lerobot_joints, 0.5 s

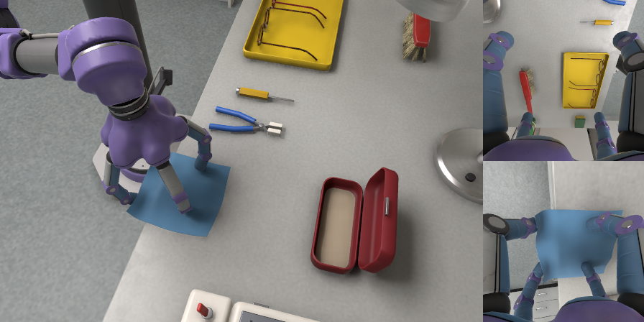R joints 25 30 89 83 -134 77, 620 -453 12, 15 5 -99, 89 -45 11, 106, tips 0 -62 179, 62 0 179, 0 64 179, -62 0 179. L joints 91 -23 19 125 143 -147, 736 -40 297, 0 0 -100, -42 -91 0, 195, tips 0 110 179, 110 0 179, 0 -110 179, -110 0 179. Camera 952 -718 622, -33 49 -81, 83 55 0
{"right_j1.pos": 25.0, "right_j2.pos": 30.2, "right_j3.pos": 89.0, "right_j4.pos": 82.5, "right_j5.pos": -134.0, "right_j6.pos": 76.6, "right_grip.pos": 54, "right_thumb_x.pos": 0.0, "right_thumb_y.pos": -62.0, "right_thumb_z.pos": 178.6, "right_index_x.pos": 62.4, "right_index_y.pos": 0.2, "right_index_z.pos": 178.7, "right_middle_x.pos": 0.2, "right_middle_y.pos": 63.6, "right_middle_z.pos": 179.2, "right_ring_x.pos": -62.1, "right_ring_y.pos": 0.4, "right_ring_z.pos": 178.8, "left_j1.pos": 91.4, "left_j2.pos": -23.1, "left_j3.pos": 18.9, "left_j4.pos": 124.7, "left_j5.pos": 142.5, "left_j6.pos": -147.4, "left_grip.pos": 100, "left_thumb_x.pos": 0.0, "left_thumb_y.pos": 109.8, "left_thumb_z.pos": 178.8, "left_index_x.pos": 109.9, "left_index_y.pos": 0.0, "left_index_z.pos": 178.8, "left_middle_x.pos": 0.0, "left_middle_y.pos": -109.9, "left_middle_z.pos": 178.8, "left_ring_x.pos": -109.9, "left_ring_y.pos": 0.0, "left_ring_z.pos": 178.8}

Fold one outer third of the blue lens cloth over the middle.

{"right_j1.pos": 20.4, "right_j2.pos": 35.6, "right_j3.pos": 94.5, "right_j4.pos": 82.9, "right_j5.pos": -122.3, "right_j6.pos": 72.7, "right_grip.pos": 54, "right_thumb_x.pos": 0.0, "right_thumb_y.pos": -61.8, "right_thumb_z.pos": 178.7, "right_index_x.pos": 61.9, "right_index_y.pos": 0.3, "right_index_z.pos": 178.7, "right_middle_x.pos": -0.1, "right_middle_y.pos": 62.3, "right_middle_z.pos": 178.3, "right_ring_x.pos": -61.8, "right_ring_y.pos": 0.2, "right_ring_z.pos": 178.8, "left_j1.pos": 91.4, "left_j2.pos": -23.1, "left_j3.pos": 19.0, "left_j4.pos": 124.7, "left_j5.pos": 142.6, "left_j6.pos": -147.4, "left_grip.pos": 100, "left_thumb_x.pos": 0.0, "left_thumb_y.pos": 109.8, "left_thumb_z.pos": 178.8, "left_index_x.pos": 109.9, "left_index_y.pos": 0.0, "left_index_z.pos": 178.8, "left_middle_x.pos": 0.0, "left_middle_y.pos": -109.9, "left_middle_z.pos": 178.8, "left_ring_x.pos": -109.9, "left_ring_y.pos": 0.0, "left_ring_z.pos": 178.8}
